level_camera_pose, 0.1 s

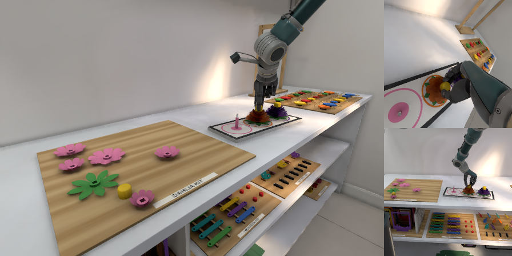R 246 181 723, -1 100 0, 34 0 94, 19, tips 14 27 124, 24 60 125, 6 63 125, -10 42 58, -21 41 53. Base. Camera 261, -1 35 94, 100 2 0
R561545431499600500534500594019t500500500i500500500m500500500r500500500l500500500 B500500500

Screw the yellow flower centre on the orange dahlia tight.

R562546431500600500549500587004t501507498i499496499m500497499l500499501
